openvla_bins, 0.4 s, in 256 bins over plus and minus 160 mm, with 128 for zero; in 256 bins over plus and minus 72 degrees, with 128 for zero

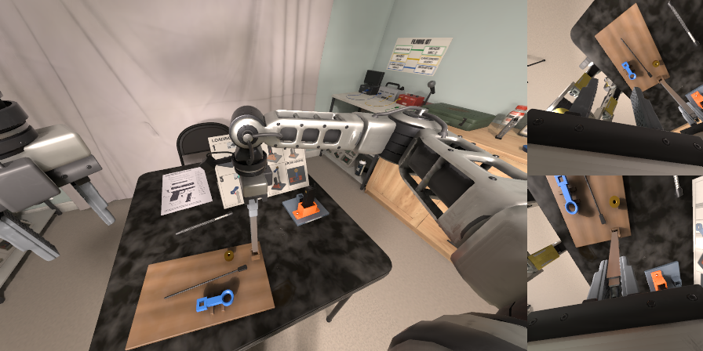R -28 80 436, 0 79 61, -24 -59 77, 16. L -239 71 226, 0 79 61, 56 -51 65, 50. Base. Camera 1284, 0 -79 -61

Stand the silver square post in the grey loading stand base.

127 114 132 128 132 131 1 128 128 128 128 128 128 116 128 128 128
